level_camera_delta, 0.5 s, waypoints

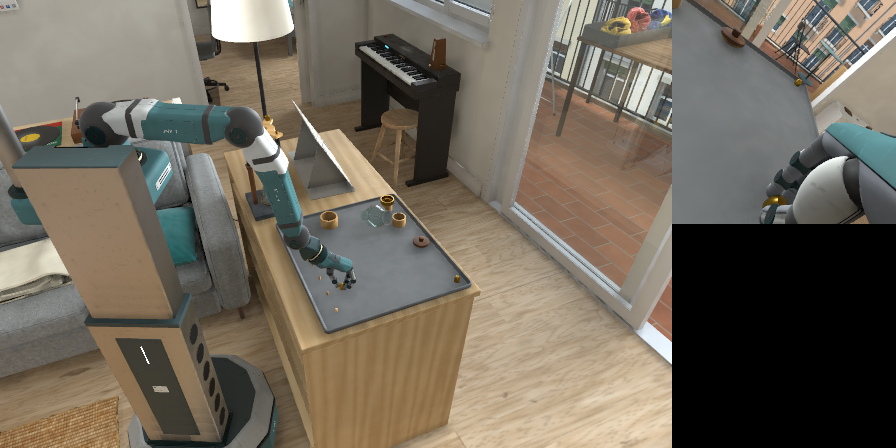R -19 1048 1038, 5 100 0, 100 -5 -6, 8, tips 15 33 124, 21 56 126, 4 57 125. Base. Camera 1094, -2 62 79, 100 4 0

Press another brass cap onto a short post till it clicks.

R501455500500500500492t502521492i499485494m500493497 B500500500
